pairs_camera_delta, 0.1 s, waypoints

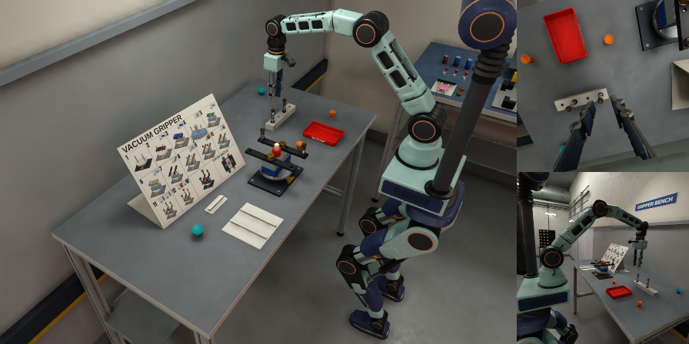R 70 -316 1636, 0 76 65, -54 55 -64, 36. Base. Camera 1857, 0 -76 -65

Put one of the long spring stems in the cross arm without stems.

position x=-5 y=+7 z=+31 rotation rx=+0.1 ry=-0.2 rz=+0.4 grip=+1 | base forward=+0 left=+0 turn_left=+0.0
